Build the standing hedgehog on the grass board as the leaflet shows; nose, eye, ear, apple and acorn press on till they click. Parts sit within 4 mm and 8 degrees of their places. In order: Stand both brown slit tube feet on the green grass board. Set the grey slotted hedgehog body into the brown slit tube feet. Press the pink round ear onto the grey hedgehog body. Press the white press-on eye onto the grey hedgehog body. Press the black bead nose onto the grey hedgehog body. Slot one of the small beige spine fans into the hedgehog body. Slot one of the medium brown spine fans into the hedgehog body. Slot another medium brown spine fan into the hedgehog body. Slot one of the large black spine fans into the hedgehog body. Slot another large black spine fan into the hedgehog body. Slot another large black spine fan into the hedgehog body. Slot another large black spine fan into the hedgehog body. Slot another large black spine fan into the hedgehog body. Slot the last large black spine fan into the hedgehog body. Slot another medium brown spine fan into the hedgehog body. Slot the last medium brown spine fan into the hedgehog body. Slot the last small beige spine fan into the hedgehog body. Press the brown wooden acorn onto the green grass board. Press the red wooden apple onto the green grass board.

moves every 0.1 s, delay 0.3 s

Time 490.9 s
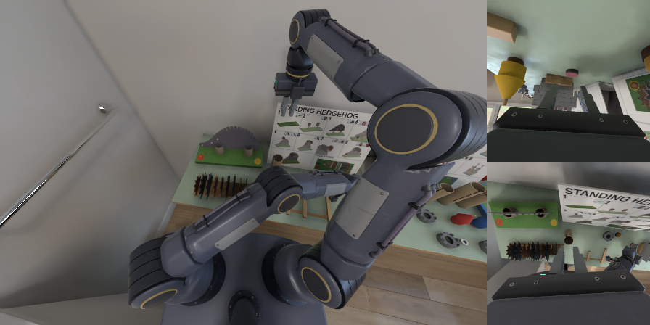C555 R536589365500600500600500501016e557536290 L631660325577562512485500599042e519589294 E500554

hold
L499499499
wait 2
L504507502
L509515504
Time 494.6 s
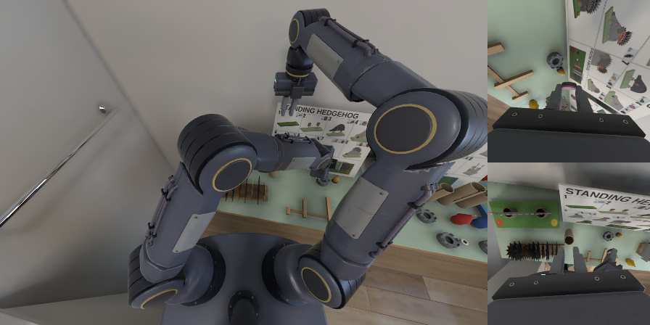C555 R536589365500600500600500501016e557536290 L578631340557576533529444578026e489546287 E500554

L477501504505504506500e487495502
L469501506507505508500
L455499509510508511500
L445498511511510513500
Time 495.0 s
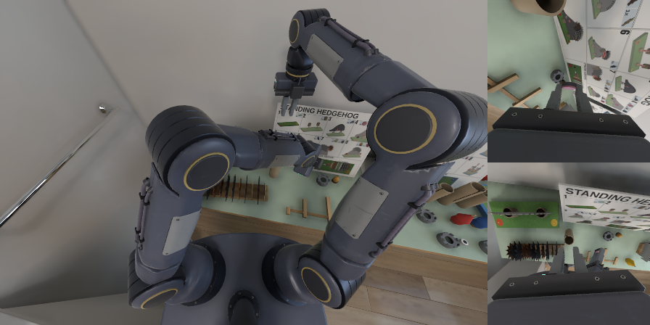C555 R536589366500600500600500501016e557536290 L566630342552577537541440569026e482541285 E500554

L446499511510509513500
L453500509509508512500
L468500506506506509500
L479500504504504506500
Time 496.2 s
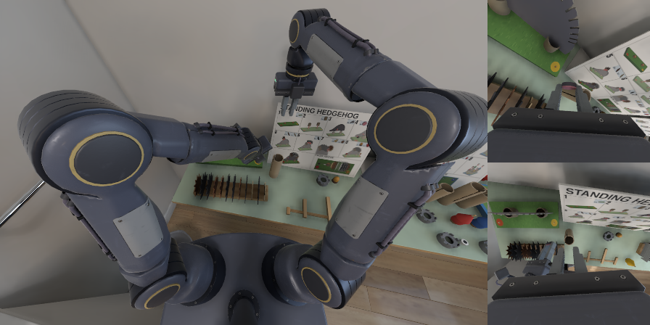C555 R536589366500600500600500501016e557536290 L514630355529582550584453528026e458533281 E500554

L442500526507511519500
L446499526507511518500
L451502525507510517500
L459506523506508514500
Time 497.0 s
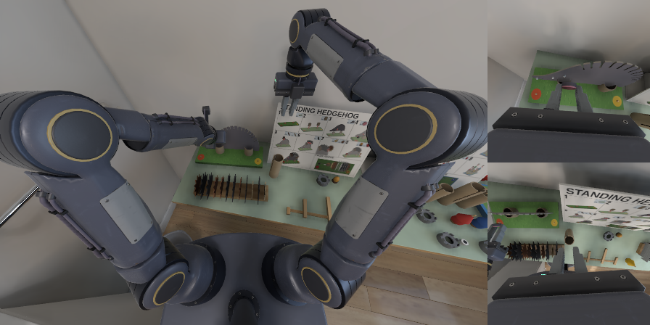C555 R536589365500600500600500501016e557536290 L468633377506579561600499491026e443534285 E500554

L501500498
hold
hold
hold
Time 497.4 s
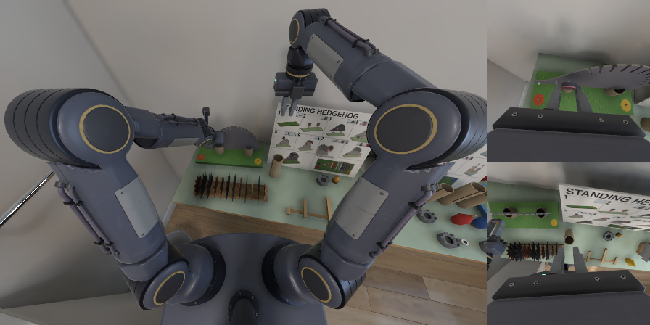C555 R536589365500600500600500501016e557536290 L467636380505579562600501491026e446536290 E500554

L500499499
hold
L501499499
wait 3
R493502502500494500504
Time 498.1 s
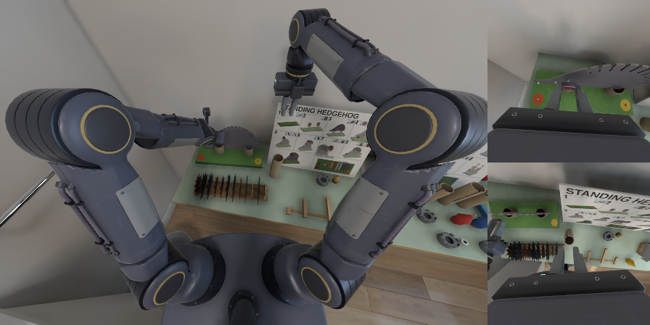C555 R536589365500600500600500501016e557536290 L468636380505579562600501491026e446536290 E500554

R485505505500487500500
R478508508500481500500
R474510510500476500500
R473510510500474500500
R476509509500477500500
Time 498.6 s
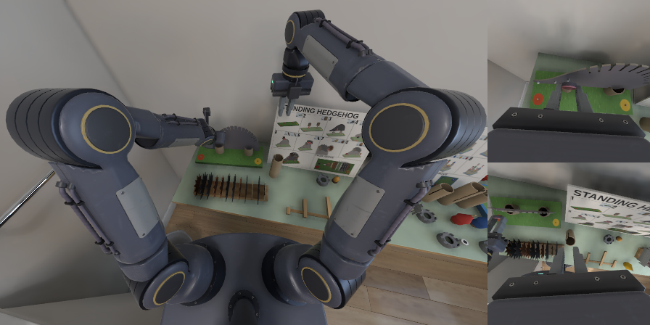C555 R533590367500600500599500510020e556537292 L468636380505579562600501491026e447536290 E500554

R482507506500483500500
R488504504500489500500
R492502503501492500500 L500499499
R491503503501490500500
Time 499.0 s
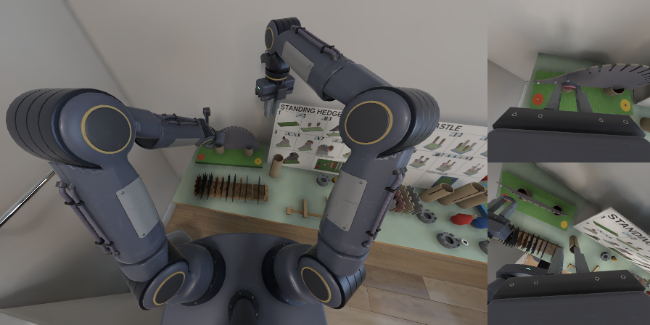C555 R522595371500600500590500544020e551540299 L468636380505579562600501491026e447536290 E500554

R484506506500485500500
R478508508500480500500
R480507508500481500500
R485505505500486500500
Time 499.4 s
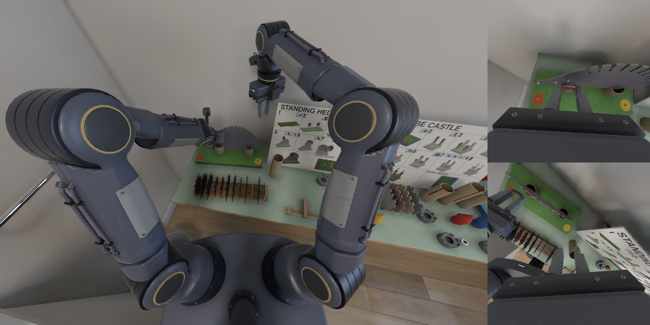C555 R517597373501600500581499559020e549542302 L468636380505579562600501491026e446536290 E500554

R490503503500490501500
R491502502500492501500
R487504504500488500500
R482508506500483500500
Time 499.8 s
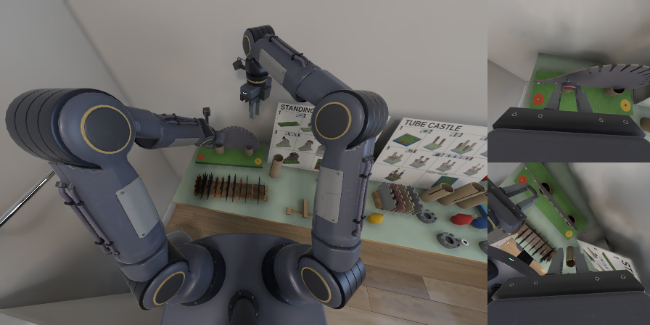C555 R509600377501600500563500578020e544546307 L468636380505579562600501491026e447536289 E500554

R476510509501478500500
R474511510501475500500
R474515510500475500500
R477518508500479500500
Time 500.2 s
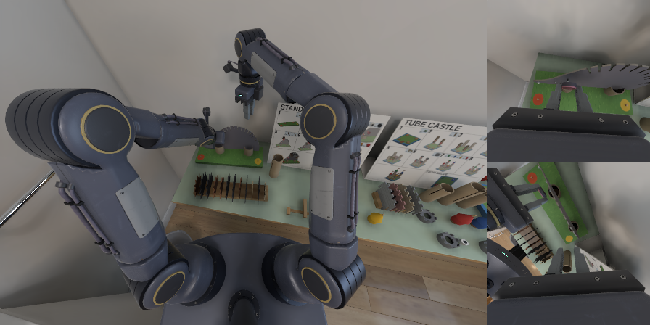C555 R503602379500600499547500588020e540550311 L468636380505579562600501491026e447536290 E500554

R486521504500488500500
R495520501
R500512500501499501500
hold
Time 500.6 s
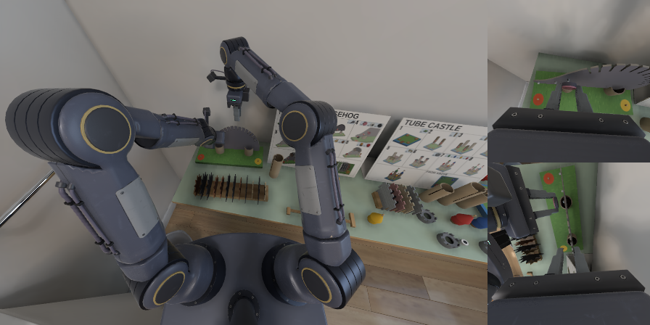C555 R492609384501600499513500599020e532559317 L468636380505579562600501491026e447536289 E500554

R501498499500500500500
R500499499
hold
hold
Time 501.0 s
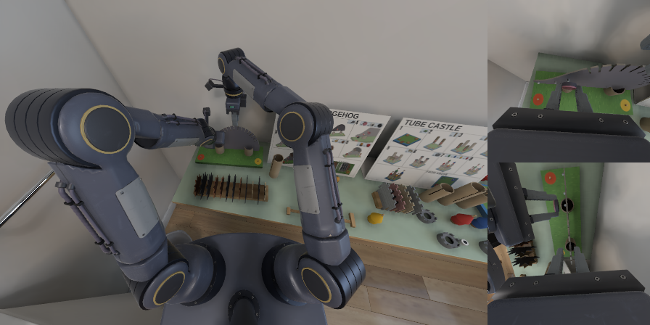C555 R490615384500600500509500600020e532559318 L468636380505579562600501491026e447536289 E500554

hold
R502499498
hold
R502499499
hold
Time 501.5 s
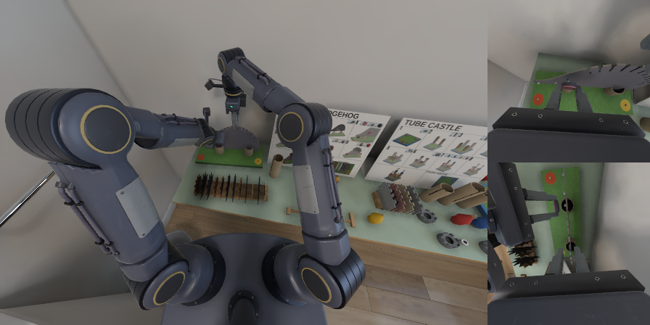C555 R490615384501600500509500600020e532560318 L468636380505579562600501491026e447536289 E500554

hold
hold
R500507500 L500508501499500500500
R499514501 L500516503
R500516501 L500517505499500500500
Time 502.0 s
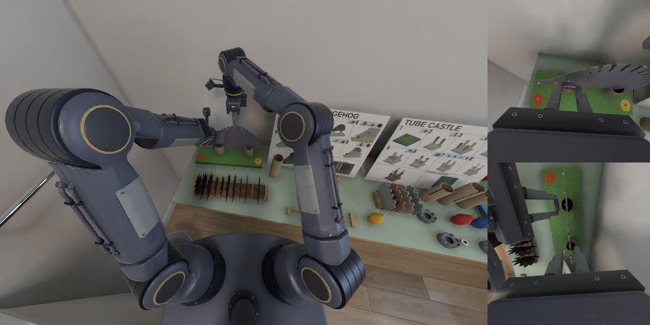C555 R491615384500600500509500600020e532559318 L468636380505579562600501491026e447536289 E500554

R501515500 L501514505499500500500
R501513500 L501508503
R501511499
R501506499
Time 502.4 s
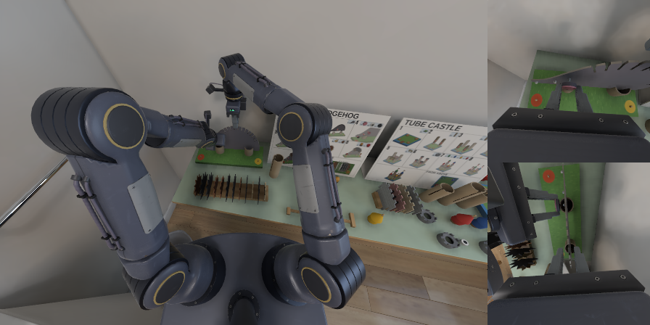C555 R490620385501600499509500600020e532560319 L468641381505580560600501491026e450538294 E500554

L500499498
hold
R500499498500500500480
hold
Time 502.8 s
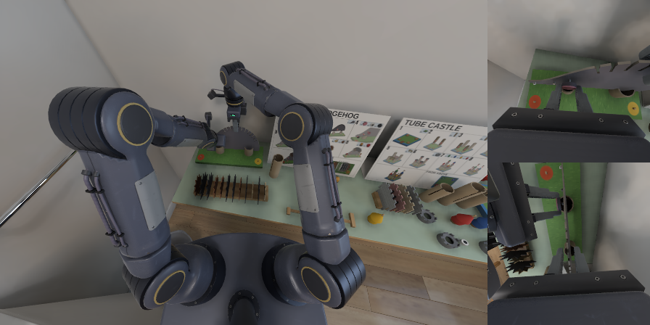C555 R491625385501600500509500600020e533561319 L468644382505580560600500491026e451539296 E500554

hold
hold
hold
hold
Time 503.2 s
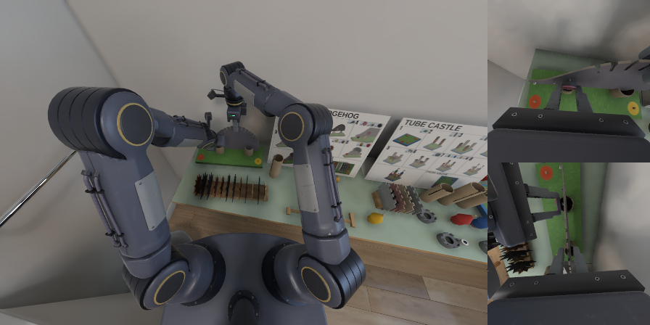C555 R491625385501600500509500600010e533561319 L468644382505580560600500491026e451539296 E500554

hold
R500501500
hold
R500502500
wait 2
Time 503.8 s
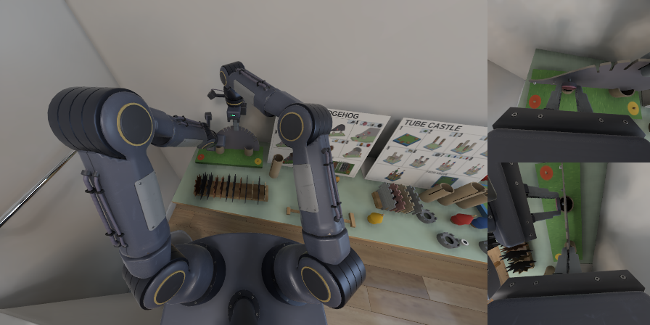C555 R491625385501600499509501600002e533561320 L468644382505580560600500491026e451539296 E500554

L500499500
L500499501
L500499501
L500499502
L500499502
L500499502
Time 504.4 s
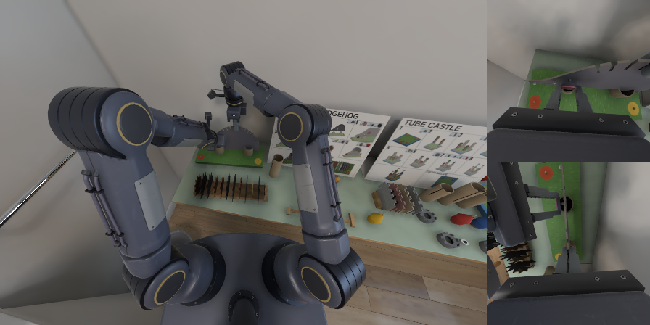C555 R491625386501600499509501600002e532562320 L468644383505580560600500491026e450539296 E500554

L501499502
L501499502
L500499502
L500499502
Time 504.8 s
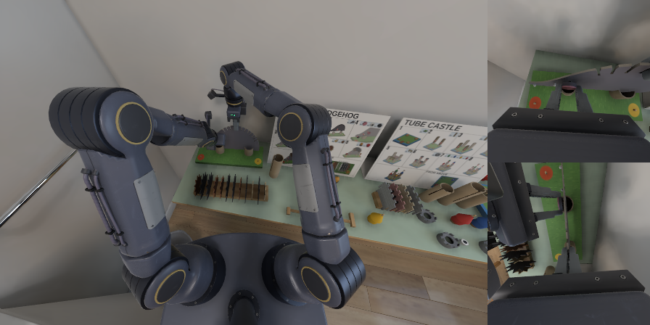C555 R491625386501600499509501600002e532562320 L468644384505580560600501491026e449539297 E500554

L500499502
hold
hold
hold
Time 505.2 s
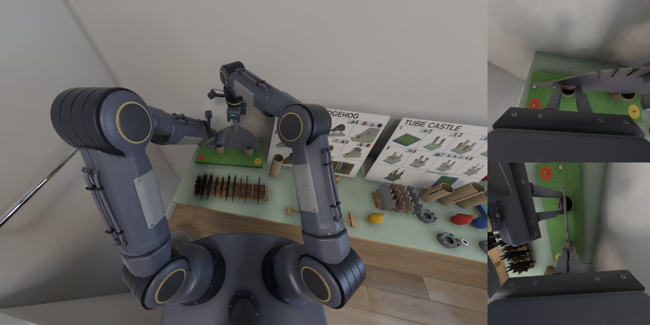C555 R491625386501600499509501600002e532562320 L468644385505580560600500491026e449540298 E500554

R500499499500500500500 L500499499
hold
hold
hold
R501499499500500500514 L501499499500500500514
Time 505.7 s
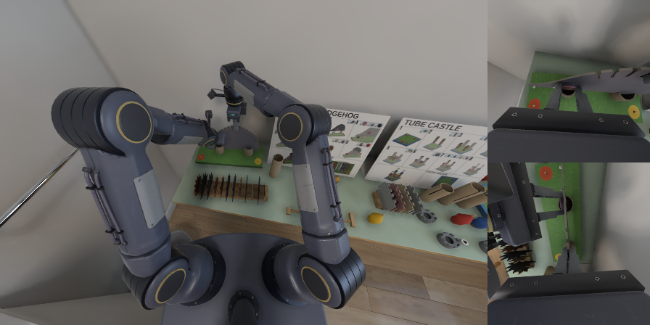C555 R490625386500600499509501600002e532562320 L468644385505580560600500491026e449540298 E500554

L501500499500500500509
hold
R500500499501500500500
hold
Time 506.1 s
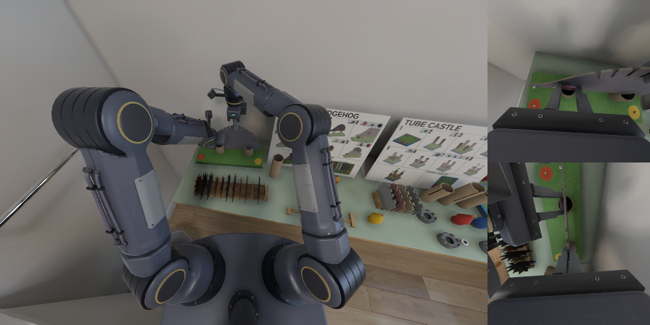C555 R491625386500600499509501600002e532562320 L468644385505580560600500491028e449540297 E500554

hold
R501499498 L500499498
R501491498 L499496493
R500480498 L499492485
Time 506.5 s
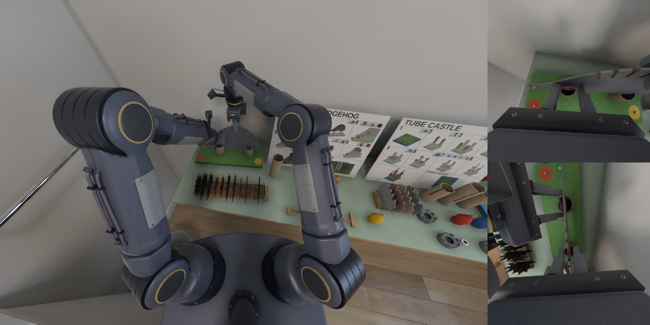C555 R490625386500600499509500600016e533562320 L468644385505580560600500491035e450540298 E500554

R498474491 L498485479
R497474483 L496478477
R497482478 L495470476
R497493477 L496463476
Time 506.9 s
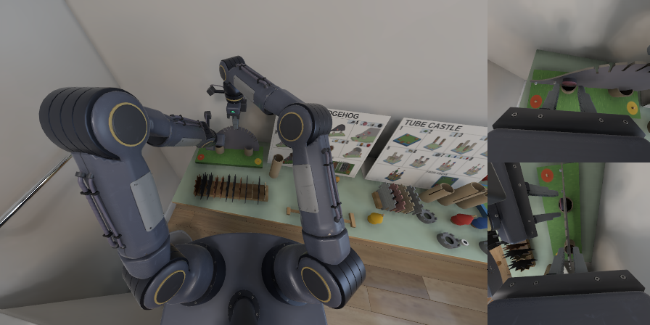C555 R490619385500600500509500600016e532561319 L467642381505580560600500491035e449538295 E500554

R499499484 L497467480
R500500492 L498477486
L499488493
L500495497
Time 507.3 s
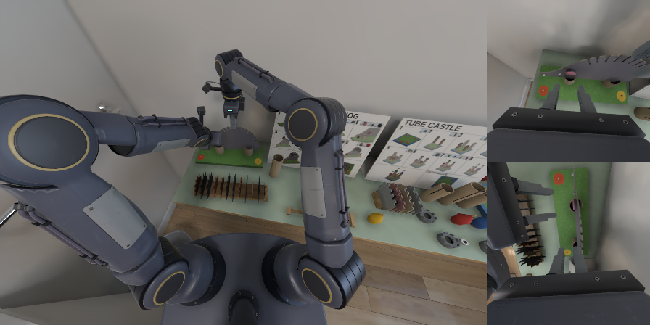C555 R489614377500600500509500600016e535554314 L465628371505580560600500491035e439533281 E500554

hold
R501499499
hold
hold
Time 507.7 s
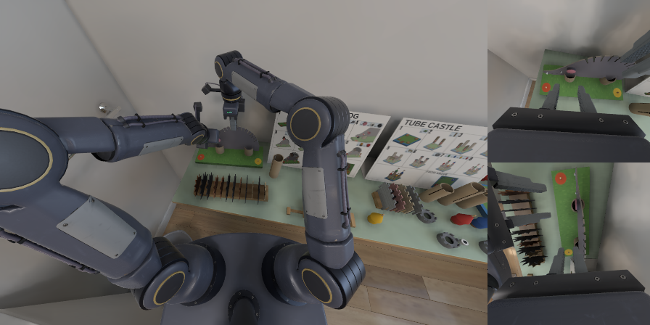C555 R489614376500600499509500600016e535553313 L465623368505580560600500491035e434532275 E500554

B500499499
B500493494
B500484485
B499474476
B499464467
B499455458
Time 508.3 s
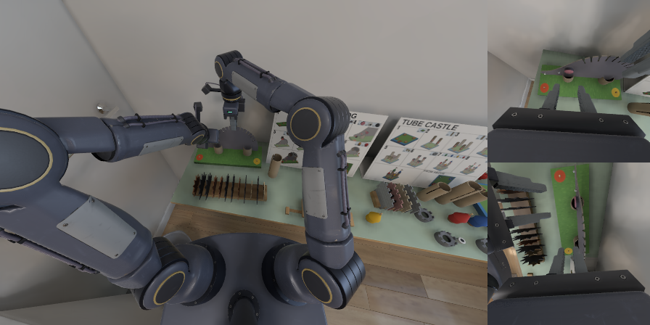C555 R489614376501600499509500600016e535553313 L465624368506580560600500491035e434532274 E500554

B498448452
B497442447
B496438442
B496435439
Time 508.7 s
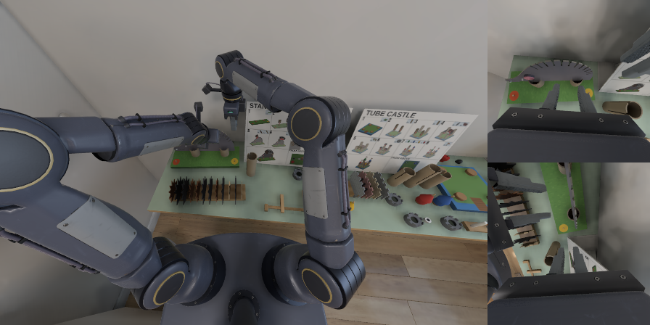C555 R489614376500600499509500600016e532553313 L465623368505580560600500491035e431532273 E500554

B497434439
B497433439
B496434438
B496439443
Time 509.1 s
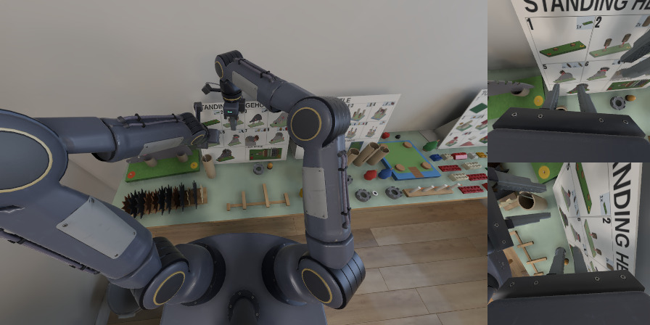C555 R489614376500600500509500600016e530553313 L465623368505580560600500491035e430532273 E500554

B497442446
B498450453
B499456459
B499466468
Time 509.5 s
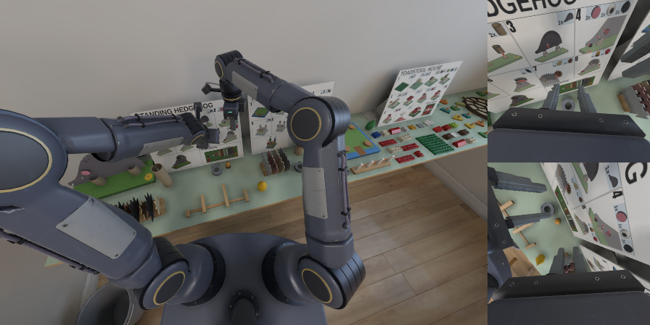C555 R489614376500600499509501600016e530553313 L465623368505580560600501491035e430532273 E500554

B499475477
B500484485
hold
hold
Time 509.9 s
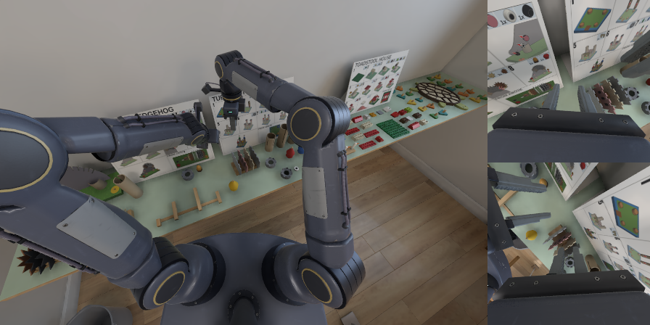C555 R489614376500600499509501600016e532553313 L465623368505580560600501491035e432532274 E500554

hold
hold
hold
hold
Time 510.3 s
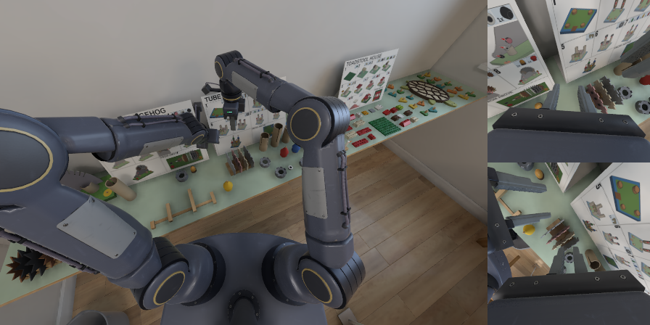C555 R489614376500600499509501600016e535553313 L465624368505580560600500491035e435532275 E500554

hold
R507495497500506500500
R515491495500514500500 L502500499500501501496
R524487493500521500500 L509501498501504505500
R530485492500526500500 L517503497501509510500
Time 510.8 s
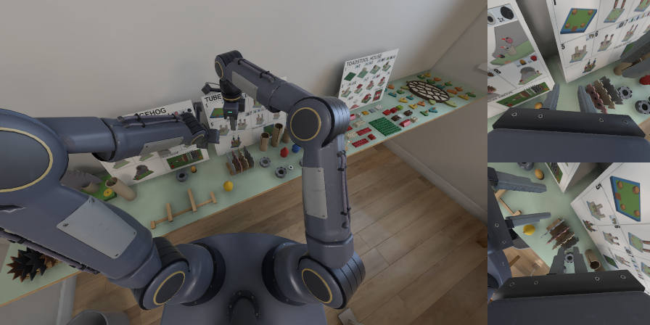C555 R489614376500600499509500600016e535553313 L465623368505580560600500491035e434532275 E500554

R531485492500526500500 L525507497501513515500
R526487493500522500500 L531509499501516519500
R519491495500516500500 L535510498501518521500
R513494497500510500500 L536510497501519522500
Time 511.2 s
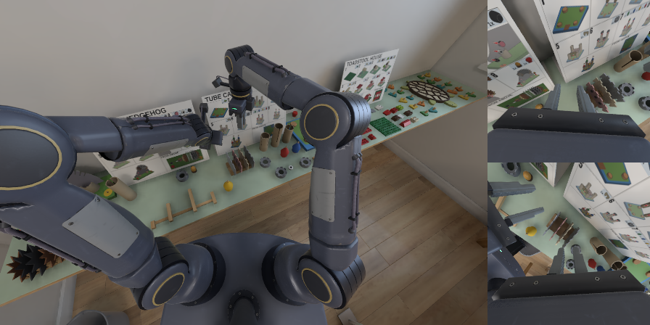C555 R498609373500600500538500592016e541547308 L469624368503580560598508484031e437532276 E500554

R511494497500509500500 L536510497500519522500
R513493496500512500500 L536510498500519522500
R519489494500517500500 L533510497500517520500
R523487493500521500500 L529509497499515517500
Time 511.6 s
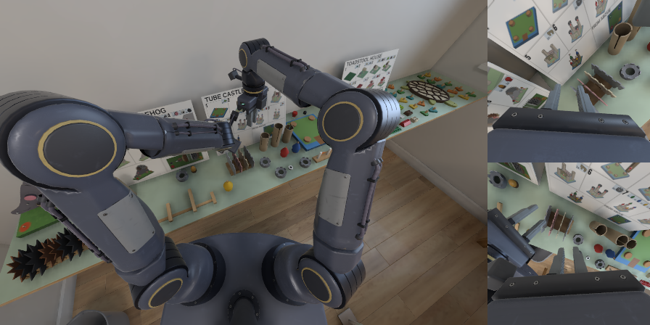C555 R507605372500600500560500580016e546544304 L483629368495579561584537460031e451533282 E500554

R519488494500518500500 L520506498499511513500
R514492496500513499500 L513503499499507509500
R510494497500509499500 L511502499499506507500
R510494496500510500500 L513503498499507508500
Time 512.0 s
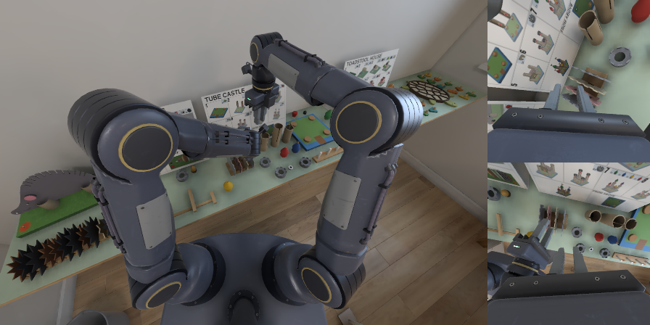C555 R515601370500600500578501562016e549541299 L497634367487577563556558441031e464536287 E500554

R516492495500515500500 L520505498499511513500
R524488493500521500500 L528507498498515518500
R529485493500525500500 L532509498496516520500
R529484494500526500500 L534509497496517521500
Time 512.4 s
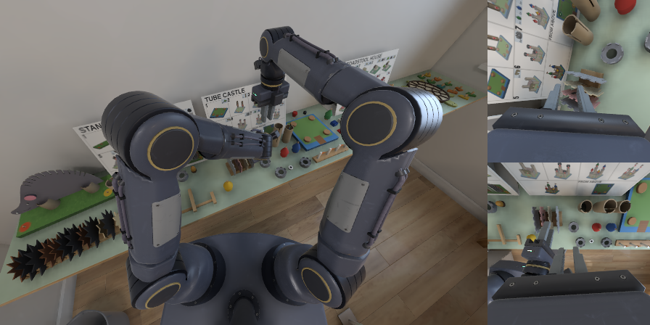C555 R520598369500600500588500547016e552539297 L503635367484576563541564434031e470538289 E500554

R522487494500521500500 L529508497496514519500
R514491495500514500500 L522507497497511514500
R506495497500507500500 L515506498498508510500
L511504499499506508500
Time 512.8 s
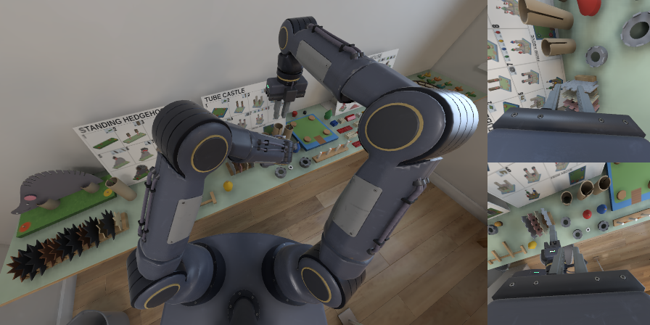C555 R532592366500600500599500514016e556537292 L516639366477573564504567425031e482545293 E500554

L513504498498507508500
L517504498497509511500
L524507499495512516500
L531510499494514520500
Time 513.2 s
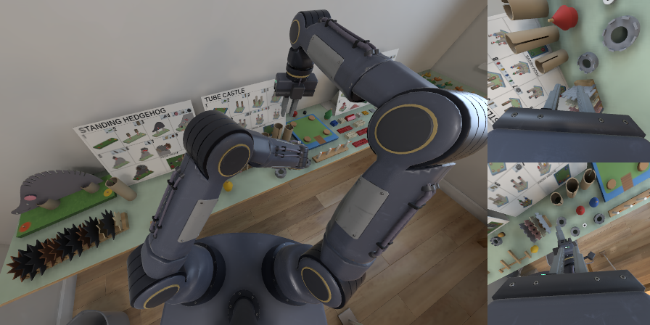C555 R536590365499600500600501501016e557536290 L524642366472571565483562424031e489550295 E500554

L534510498493515522500
L534510497492516523500
R499499498 L534510496491516523500
L533511496491515522500
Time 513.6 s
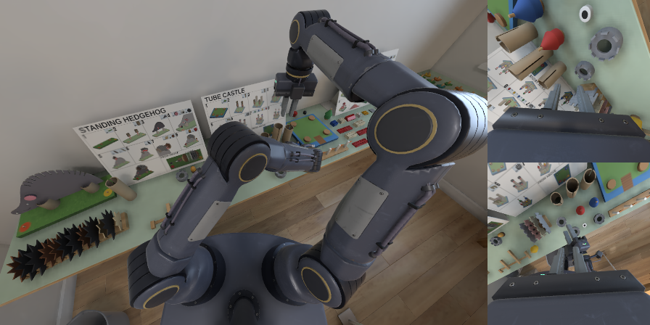C555 R536590365499600500600501501016e557536290 L535645365467569565456549425031e498559297 E500554

L532512497492515520500
L529514499493513518500
L519517499496508511500
L507519499499504504500
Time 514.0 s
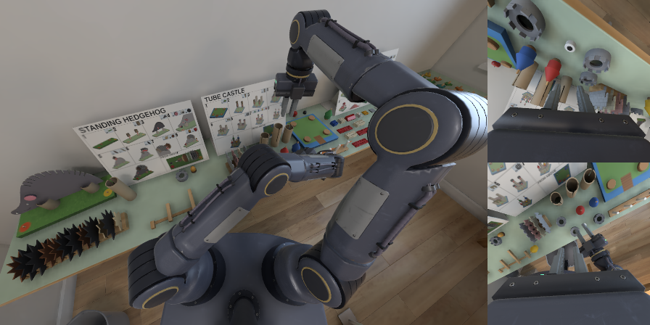C555 R536590365499600500600501501016e557536290 L550650364459565564427519434031e511576298 E500554

L501512500500502501500
hold
hold
hold
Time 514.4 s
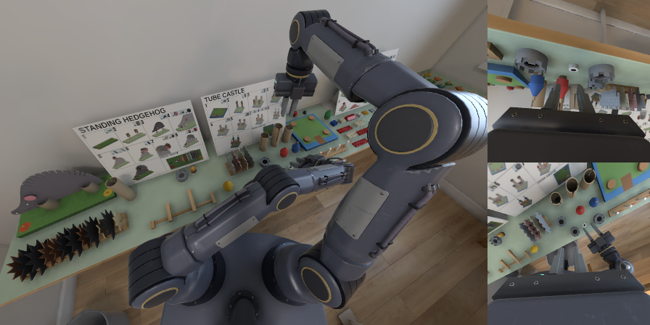C555 R536590365499600500600501501016e557536290 L558658364455562565418500443031e518591296 E500554

hold
hold
R498499499
hold
R498499499
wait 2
L493508499
